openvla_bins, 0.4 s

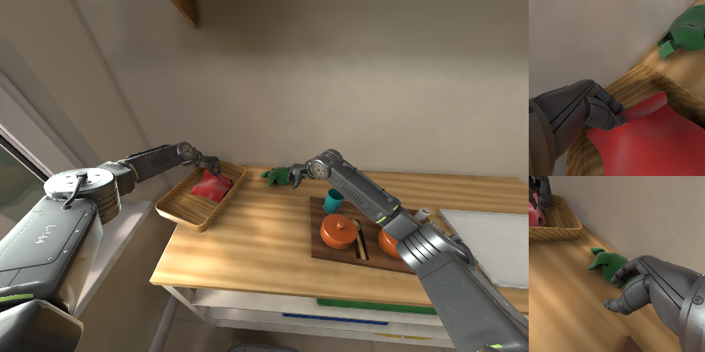R 108 27 686, -25 73 63, -17 -68 72, 26, tips 12 20 104, 20 58 105, 5 58 105, -8 34 55, -18 33 50. L -205 -9 772, 19 74 64, -40 65 -64, 0, tips 12 -31 105, 20 -42 106, 8 -44 106, -8 -36 47, -18 -35 43. Base. Head 4 42. Camera 1419, 0 -74 -67

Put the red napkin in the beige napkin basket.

128 128 128 128 128 128 83 128 128 128 128 128 128 128 128 128 128 128 128 128 128 128 135 123 147 136 128 124 0 128 128 128 128 128 128 128 128 128 128 128 128 128 128 128 128 128 128 128 128
